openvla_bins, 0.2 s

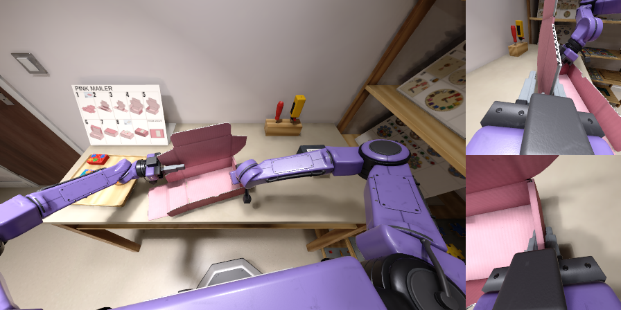R 23 94 694, -15 16 98, 95 -24 19, 13. L -205 30 617, 97 -15 18, 22 83 -51, 32. Base. Camera 616, 0 -65 -76

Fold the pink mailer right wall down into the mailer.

128 128 128 128 128 128 11 115 129 126 128 128 128 86 128 128 128
